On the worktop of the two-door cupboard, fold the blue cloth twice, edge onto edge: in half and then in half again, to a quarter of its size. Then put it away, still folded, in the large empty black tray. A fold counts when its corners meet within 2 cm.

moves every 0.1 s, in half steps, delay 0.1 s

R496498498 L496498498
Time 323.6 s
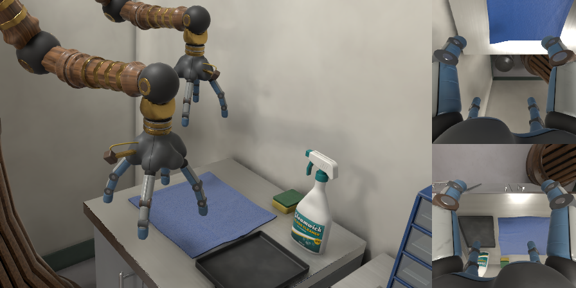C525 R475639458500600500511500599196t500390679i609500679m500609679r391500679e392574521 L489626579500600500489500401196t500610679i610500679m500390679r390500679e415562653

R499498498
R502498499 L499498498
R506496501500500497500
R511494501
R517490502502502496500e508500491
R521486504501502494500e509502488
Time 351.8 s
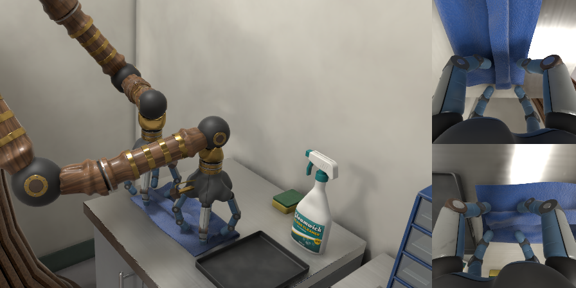C525 R505679491500600499508501600084t500448678i552500679m500552679r448500679e410628455 L462679533500600500491500400082t500551679i551500678m500449679r450500679e426621630

R437496435496500505500 L439496451496500505500e494518469
R440496435493502508500t500502500i498500500m500497500r503500500 L440494453495500506500t500498500i498500500m500502500r502500500e491518469
R458494452493502508500t500507500i492500500m500492500r508500500 L457492465495500506500t500492500i493500500m500508500r508500500
R474492470493500508500t500511500i488500500m500488500r512500500e503492475 L472492477493500508500t500489500i489500500m500511500r511500500
R482488481492498509500t500511500i488500500m500488500r512500500e519478447 L479490483493500508500t500489500i489500500m500511500r511500500
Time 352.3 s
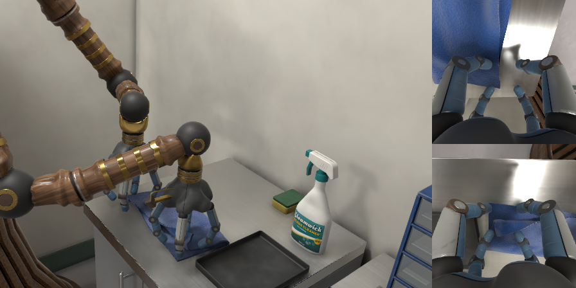C525 R491677476496600496509504599075t500452678i548500679m500547679r453500679e397635452 L449677521495600496491496400073t500546679i547500678m500454679r454500679e424624623

R484482482493500508500t500504501i497500500m500497500r501500500e530462418 L482486486493500508500t500499500i499500500m500501500r501500500
R482468484495500509500t500508498i488500496m500488496r513500496e541442397 L483468488495500506500t500492497i488500496m500513496r512500496
R483452485496500508500t500502500i497500500m500497500r503500500e551426397 L484452489495500506500t500498500i498500500m500503500r502500500
R487450490498502507500t500504499i495500499m500495499r505500499e547432420 L492452493t500497501i497500501m500503501r503500501
R494462495t500513494i482500492m500482492r517500492e533456454 L506462498498500501500t500502501i502500501m500499501r499500501
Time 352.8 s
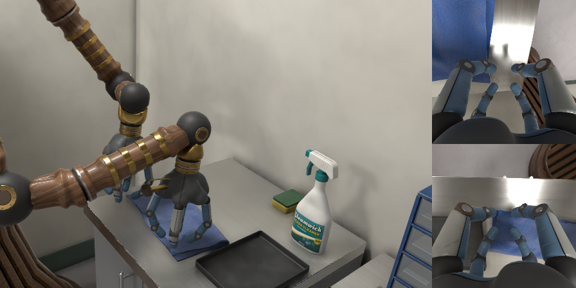C525 R487669472491599489508511599052t500463678i535500678m500535678r465500678e404623431 L444669517489599490492490401051t500536678i536500677m500465678r465500677e424626621

R497472500504500502500t500499500i501500500m500501500r499500500e519474475 L525474503t500489495i483500493m500517493r517500493
R498476501504500499500t500506498i490500496m500490496r511500496e510482480 L546480504t500499500i499500500m500500501r501500500
R500480500505500496500t500493504i510500505m500510505r490500505e505484481 L565482505t500497499i496500499m500504499r504500499
R501482502505500494500t500500501i499500501m500499501r501500501e500488480 L581484506t500505503i507500504m500491504r492500504
R500484500507500492500t500495503i509500504m500509504r491500504e497488480 L592484504500500497500
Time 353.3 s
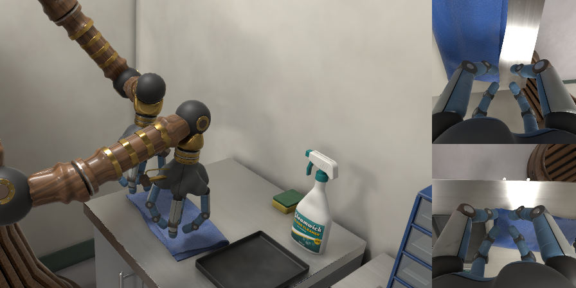C525 R486663471492599492509509599043t500467677i529500676m500529676r471500676e407616421 L457663518488599491492490401043t500532677i531500676m500470677r470500677e430621619

R502486499507500492500t500498501i505500502e496490478 L599486504i504500502
R500488500508500494500e495490481 L602488504500500497500
R501490502508500494500e494490482 L602490501500500497500m500499500
R501490502507500492500e495488481 L598490499500500497500
R502492499505500494500e495488481 L592492497
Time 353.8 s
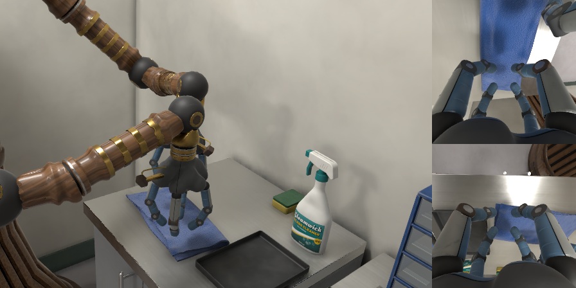C525 R487660471499600498509502600052t500464679i535500679m500535679r465500679e405614415 L485660518489599492491491401052t500535679i535500679m500464679r465500679e444610616

R504494499505500494500e499488483 L585494489501500494500
R506496505505500494500e503486485 L580494479
R512494509505500494500e505488491 L576496464
R516494511505500494500e509492498 L574496452
R517496512506500495500e509498505 L573496443
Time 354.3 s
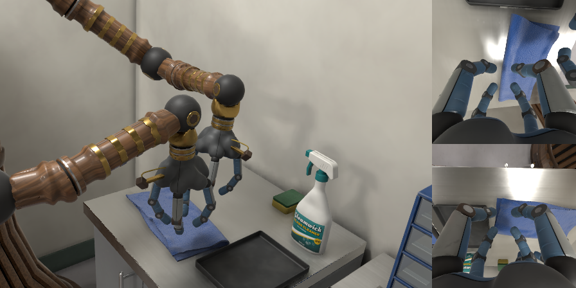C525 R491658472505600503509497600052t500464679i535500679m500536679r464500679e404611411 L509658511490599493491492401052t500535679i536500679m500464679r465500679e456598605

R518496514506500495500 L572496436501498494500
R515496513504500495500 L558496447
L526498475
hold
R496498505
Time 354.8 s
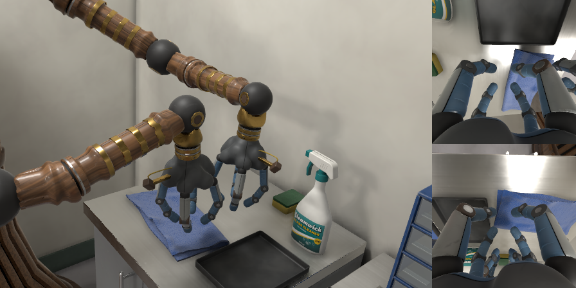C525 R495658474508599506509493599052t500464679i535500679m500536679r464500679e405611412 L524658499491599494492493401052t500535679i536500679m500464679r465500679e463587585

hold
hold
hold
hold
L498500504
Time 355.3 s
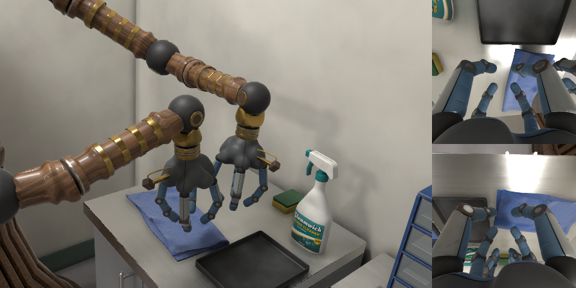C525 R494658475508599506509493599052t500464679i535500679m500536679r464500679e405611412 L523658499492599493492493401052t500535679i536500679m500464679r465500679e463587586

hold
hold
hold
R473534491500508500500 L481534479500510500500
R450570481500516500500 L467570455500518500500e488512449
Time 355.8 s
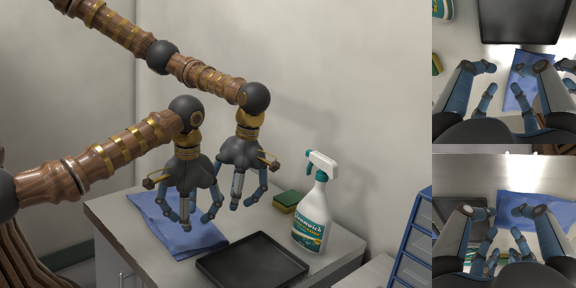C525 R494659474508599506510493599052t500464679i535500679m500536679r464500679e405611412 L523659499492599493491492401052t500535679i536500679m500464679r465500679e463587586

R448574482502516499500 L466574453500516500500e487512447
R460560488500512500500 L476556466499512498500e488510459
R478546494 L485544484
R493532501 L494534499
R498524504 L498526504
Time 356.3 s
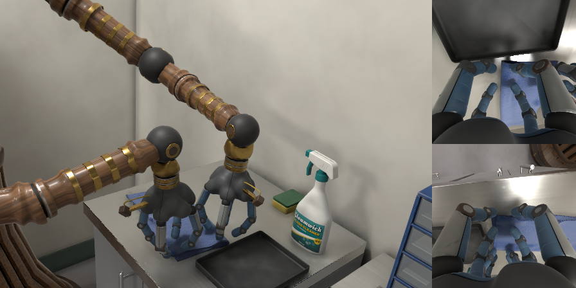C525 R484676470509599506520493598052t500464679i535500679m500536679r464500679e389621413 L517676489491599494480493402052t500535679i536500679m500464679r465500679e459591576

R498520504 L498520504
R497514500 L498512501
R497508500 L497508500
L497508502r499499500
Rt500501501i498499501m500497500r503500500 Lt500497500i499500501m500503500r503499500
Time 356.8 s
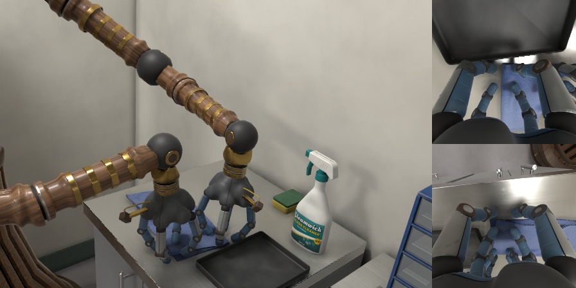C525 R484680471509599506520493598051t500465678i535500678m500536679r464500679e388622414 L517680490492599494480492402052t500535679i535500678m500464679r465500679e458593574

R501506504t500507501i493500501m500492500r509500500 L496506501t500492500i493500500m500508500r508500500
R503506508t500511501i489499501m500488500r512500500 L490506500t500488500i489500500m500511500r512500500
R503508510t500512500i488500500m500487500r513500500 L488506501t500488500i488501500m500511500r513500500
R502508509t500511500i488500500m500487499r513499499 L490506503t500488500i488500500m500511500r513500500
R502508509t500506497i491500496m501490496r511499495 L492506503t500494500i495500500m500505500r498500500
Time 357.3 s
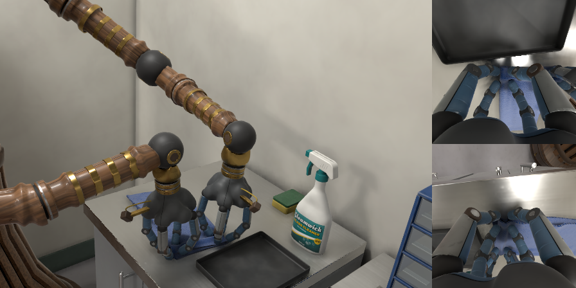C525 R485680472509599506520493598029t500477679i523500679m499526680r475501680e390622415 L515680489491599494480492402028t500523679i524500679m500476679r475500679e458593575

R501508507t500517491i475500486m501475486r527499485 L492506503502500499500t500495499i494500500m500505500
R501506507t500525483i464500474m501463474r538499473 L492508503t500493497i492500496m500507497r510500496
R501502507t500524484i467501475m500463473r537500473 L490506503t500484491i478500487m500521488r526499488
R501502507i470501477m500466475 L488504504t500476485i469501477m500531478r537500478
R501502507 L491504505i471501480
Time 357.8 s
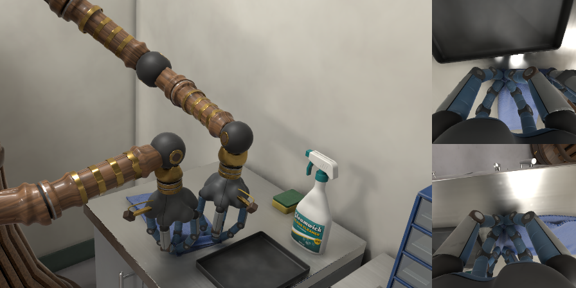C525 R486681473509599506520493598008t500488675i510499673m500515675r486500675e391622416 L513680489491599494480492402009t500515677i515499677m501486676r483500677e457595576

Lt500482489i475501483m499523484r528500483
R498502504 Lt500484489i476502484m499521485r526500484
Lt500481487i473502481m499525482r529500480
Lt500476483i467502475m499531476r535500474
R498498504 L495500504i466502474m499532475r536500473
R495480509499500498500 L493482511499500498500t500476483
R491462515498500497500 L489462516e506496531
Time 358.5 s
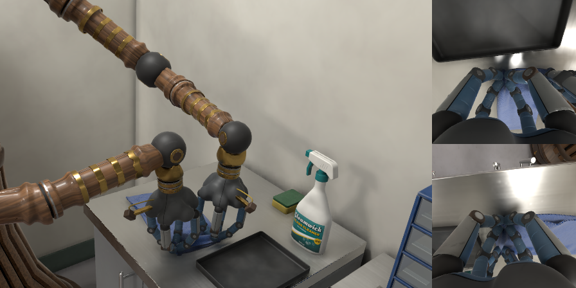C525 R486681474509599506520493598008t500488675i510499673m500515675r486500675e391622416 L513680489492599494480493402007t500514677i514498676m501487675r485500676e457595576

R486454521495500496500 L486454521496500498500i466502474e506498541
R482456526492500496500 L483456524492500496500e500506548
R477462533491500495500 L479464532491500495500
R477470536489500493500 L479470534489500493500
R483484524491500495500 L484482522492500496500
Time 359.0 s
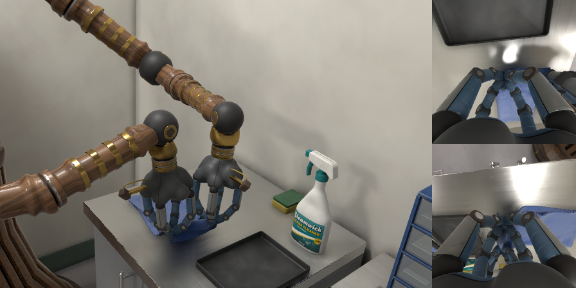C525 R483670480513599500520497598008t500488675i510499673m500515675r486500675e393621417 L510670494496599489480488403007t500513677i514498676m501487675r485500676e457598591

R493494508
hold
R499500498501500502500
hold
L497498502
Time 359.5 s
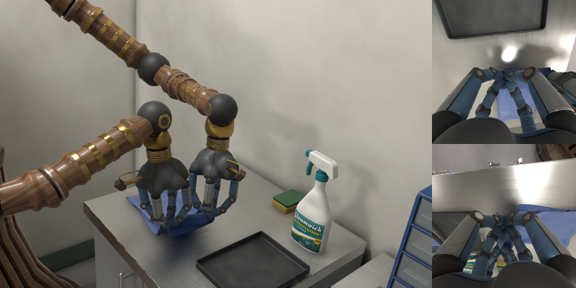C525 R481668482515599497520500598008t500488675i510499673m500515675r486500675e394621417 L508668497497599485479485403007t500514677i514498676m502487675r485500676e455600596

R498498504
hold
L497496502
hold
hold
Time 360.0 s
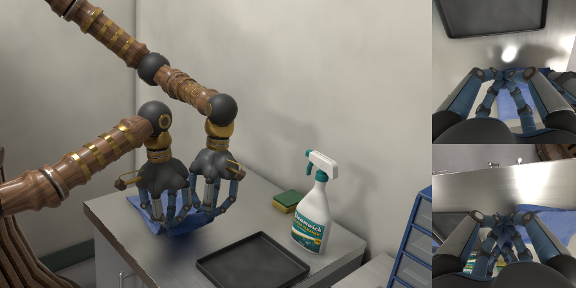C525 R481668482515599497520500598008t500488675i510499673m500515675r486500675e394621418 L508668497497599485479485403007t500514677i514498676m502487675r485500676e455600597

hold
R483482524491500495500 L484484522491500495500
R469468545481498489500 L472468542483500488500
R461472558479498486500 L466470554479500486500
R461484558479500486500t500521486 L465484555477500487500e440548585
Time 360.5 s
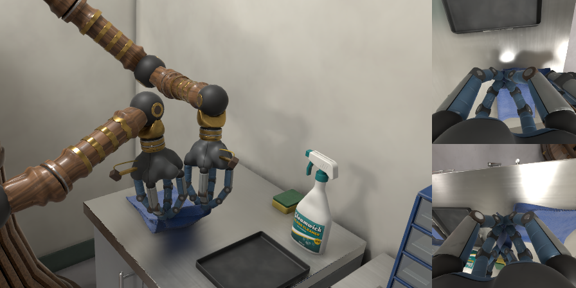C525 R477664488521597489520507598008t500488675i510499673m500515675r486500675e396621419 L504663502503597477478478405007t500514677i514498676m502488675r485500676e450605606

R462496555477500487500 L466496554480500488500
R463504554480500488500 L468504553483500488500
R462516552484500489500t500521485e528506539 L467516549485500491500
R463526549488500494500 L467526546488500494500
R466532547493500498500 L470532543e439528535
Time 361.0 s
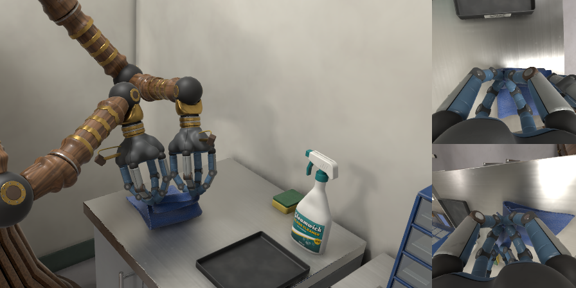C525 R467665503531591472521522595007t500488675i510499673m500515675r486499676e403623428 L495664516514591460475465410007t500514677i514498676m502488675r485500676e429620626

R469532542 L472532539e455516527
R480520526 L483520524
hold
hold
hold
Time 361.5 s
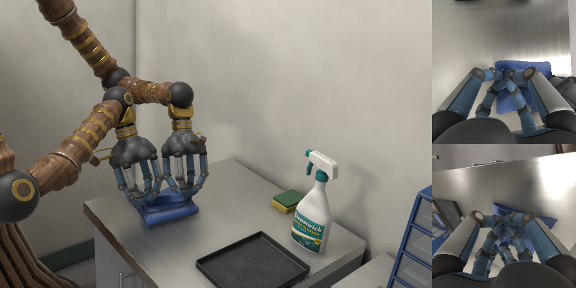C525 R462670510532590470522524595007t500488675i510499673m500515675r486499676e404626435 L491670523515590459475463410007t500514677i514498676m502488675r485500676e417625632

hold
L498498501
R497500500 L497498502
R497502500 L493500508
R497504500 L491504512
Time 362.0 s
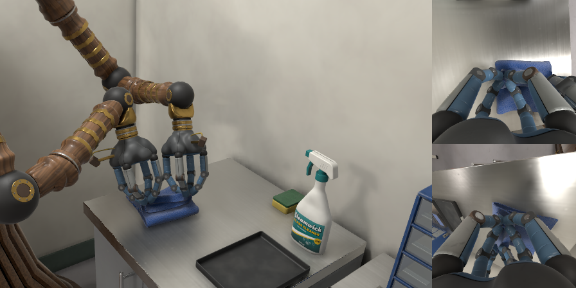C525 R462670510532590470522523595007t500488675i510499673m500515675r486499676e404626435 L491670523514590459475463410007t500514677i514498676m502488675r485500676e418625632

R496508501 L491508515
R494510505i472501478m500468476r534501474 L490510513t500477484i468502476m498529478r533500476
R492512506t500520486i472501479m500468477r533501475 L491514512t500480487i472502480m498525482r530500480
R493514508i473501480m500469478r532501476 L492514509t500481487i474502481m498524483r528500481
R494510505t500514491i481501487m500476485r525501484 L494508505t500487491i480502487m498517489r521500487
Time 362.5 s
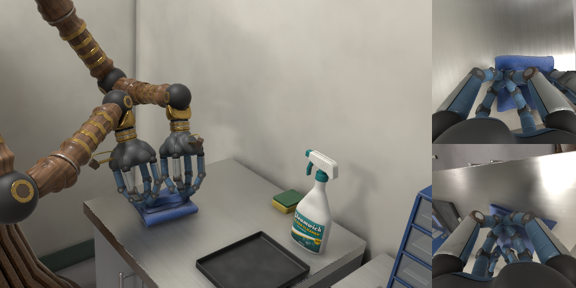C525 R461673511532590470522524595007t500488675i510499673m500515675r486499676e403626436 L489673527514590459475463410007t500514677i514498676m502488675r485500676e413627634

Rt500500499i499502499m500494497r506501496 Lt500498498i496502497m498503498r506500497
Rt500491503i511502505m500506503r494501502 Lt500508501i508502502m498491503r494500502
Rt500490503i514502505m501508503r492501502 Lt500508502i509502503m498489504r493499503
Rt500490503i514502505m500508503r492501502 Lt500508502i509501503m498489504r493499503
Rm500508503r492501502 Lt500505501i506500501m499493502r494499501
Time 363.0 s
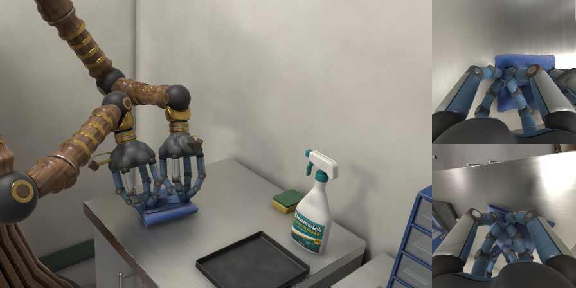C525 R461674511532590470522524595022t500479678i520500678m500521678r479500678e403627436 L488674527514590459475463410023t500522678i521500678m500479678r479500678e412627634

R496498498t500497501i504500501m500506501r495500501 L500500500t500503500i504500500
R495498496t500498500i502500500m500503500 L502500503m500498500r497500500
R494500495t500496500i503500500m500503500r497500500 L504498505t500504500i504500500m500496500r496500500
R494500495t500498500i502500500m500501500r499500500 L504498502t500503500i503500500m500497500
R492498496t500495500i505500500m500505500r495500500 L504498502t500505500i506500500m500494500r494500500
